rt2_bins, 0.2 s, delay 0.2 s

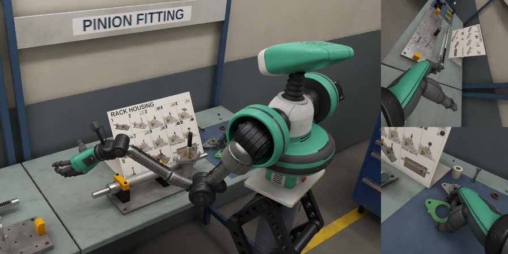R 370 -226 15, 0 43 -90, 100 0 0, 42, tips 15 7 124, 15 85 125, 6 44 72, -10 40 64, -21 39 58. L 564 510 248, 94 -16 -30, -2 -90 44, 96, tips 15 12 123, 21 -106 124, 4 -106 125, -13 -107 122, -28 -104 102. Base. Camera -492 1260 1091, 51 -71 -49, -78 -62 8

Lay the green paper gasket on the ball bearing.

0 129 128 137 128 128 128 153 128 128 128 128 128 128 128 128 128 128 128 128 128 128 128 128 128 128 128 128 128 0 128 128 128 128 128 128 128 128 128 128 128 128 128 128 128 128 128 128
